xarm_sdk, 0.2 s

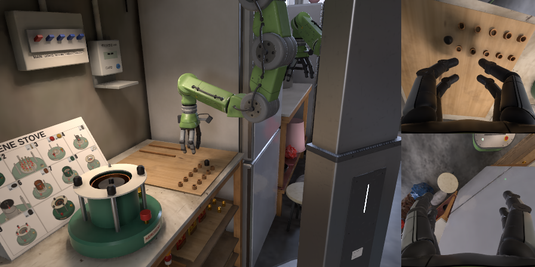R 466 -295 318, 0 0 -100, 0 100 0, 126, tips 18 -74 147, 18 74 147, -18 74 147, -18 -74 147. L 356 331 106, -1 1 -100, -76 65 1, 36, tips 19 26 147, 18 -26 146, -18 -26 147, -18 26 147. Base. Camera -659 726 542, 87 -37 -33, -41 -91 -4
right.set_servo_cartesian([466.3, -295.2, 318.0, -179.9, -0.1, -180.0])
right.set_gripper_position(850)
right.move_thumb(18.4, -73.8, 146.7)
right.move_index(18.4, 73.6, 146.7)
right.move_middle(-18.4, 73.6, 146.7)
right.move_ring(-18.4, -73.7, 146.7)
left.set_servo_cartesian([356.4, 331.3, 105.6, 179.4, 0.1, -130.5])
left.set_gripper_position(242)
left.move_thumb(18.6, 26.3, 146.6)
left.move_index(18.4, -25.5, 146.4)
left.move_middle(-18.4, -26.4, 146.8)
left.move_ring(-18.4, 26.4, 146.7)
base.move(0.0, 0.0, 0.0)

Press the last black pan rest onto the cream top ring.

right.set_servo_cartesian([466.1, -295.4, 318.0, -179.9, -0.1, -180.0])
left.set_servo_cartesian([358.7, 294.2, 86.1, 180.1, 0.0, -121.5])
left.set_gripper_position(244)
left.move_thumb(18.6, 26.4, 146.6)
left.move_index(18.4, -25.6, 146.2)
left.move_middle(-18.4, -26.8, 146.7)
left.move_ring(-18.4, 27.2, 146.6)
